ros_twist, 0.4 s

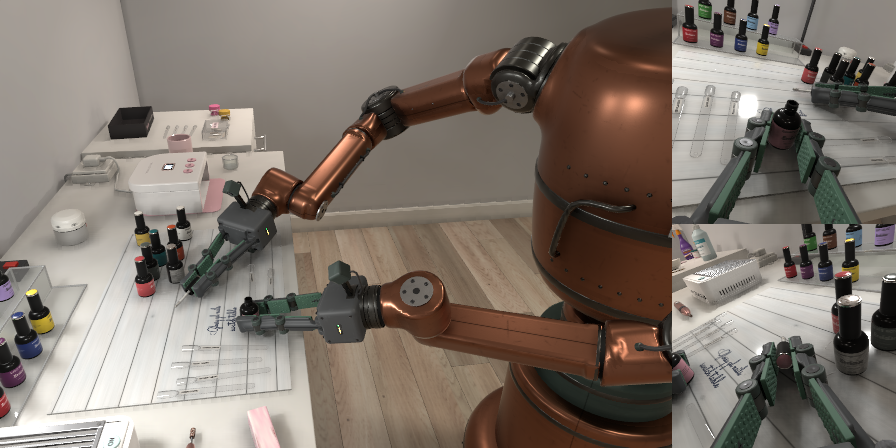R 587 -595 25, 95 13 -29, 14 -99 0, 16. L 589 -449 24, 41 -88 -24, -91 -42 0, 28. Camera 1014 41 532, -70 -54 -48, -61 79 0

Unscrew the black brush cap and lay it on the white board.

right_twist: {linear: {x: 0.000, y: 0.000, z: 0.000}, angular: {x: 0.00, y: 0.00, z: 0.00}}
right_gripper: {position: 0.000}
left_twist: {linear: {x: 0.000, y: 0.000, z: 0.000}, angular: {x: 0.00, y: 0.00, z: 0.00}}
left_gripper: {position: 0.000}
